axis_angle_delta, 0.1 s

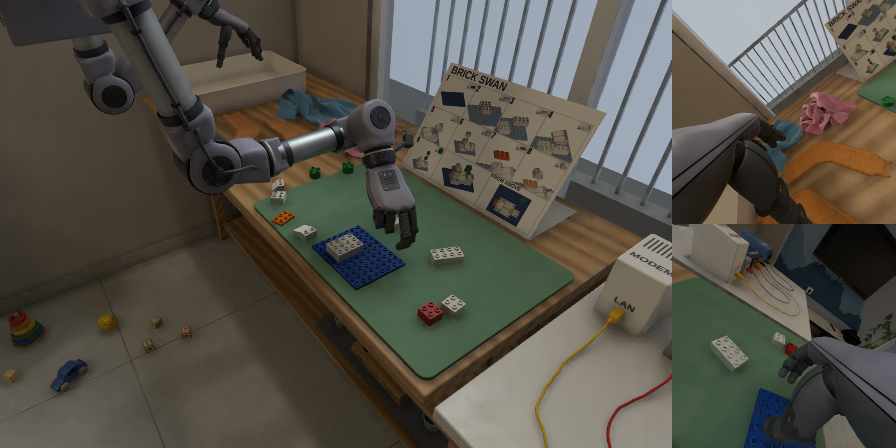R 412 -391 82, -1 0 -100, -23 -97 0, 54, tips 15 12 124, 24 81 125, 5 82 125, -11 40 66, -27 38 60. L 414 279 263, 0 0 -100, -100 0 0, 96, tips 15 12 123, 26 -105 124, 5 -106 125, -16 -106 122, -40 -102 103. Base. Camera -88 -905 631, 46 66 -60, 82 -57 -1

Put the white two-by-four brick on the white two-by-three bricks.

right position: 3.3 -2.6 -0.2; rotation: -0.06 -0.08 -0.99 5.0; gripper: 5.5; thumb: 0.0 0.0 0.0; index: 0.0 0.0 0.0; middle: 0.0 0.0 0.0; ring: 0.0 0.0 0.0; little: 0.0 0.0 -0.1
left position: 0.0 0.0 0.0; thumb: 0.0 0.0 0.0; index: 0.0 0.0 0.0; middle: 0.0 0.0 0.0; little: 0.0 0.0 0.0
base: 0.0 0.0 0.0
